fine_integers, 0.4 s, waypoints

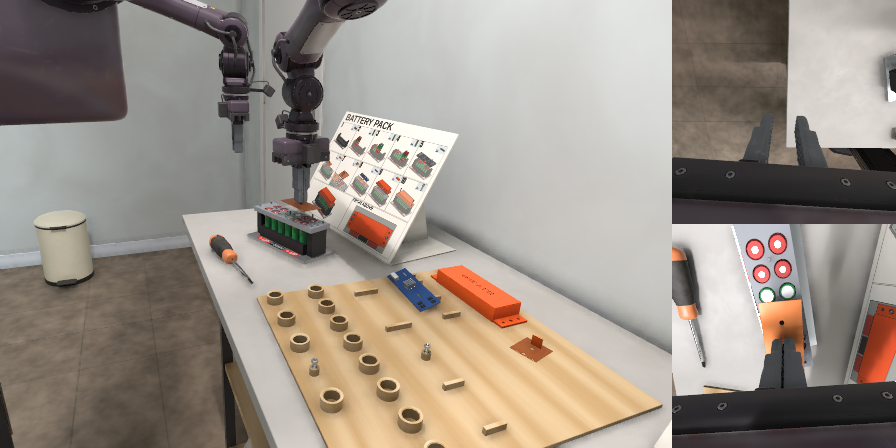R 496 14 124, 0 -1 -100, 100 -7 0, 0. L 541 341 171, 0 0 -100, -37 -93 0, 23. Base. Camera -64 -695 389, 64 69 -34, 74 -67 5
49572,1372,12447,22960,21373,-94,37,54056,34145,17063,30814,-5940,-16,2284,0,0,0

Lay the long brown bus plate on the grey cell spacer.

49448,7613,11106,21612,22735,29,36,54035,34166,17081,30823,-5940,-19,2284,0,-9,-2
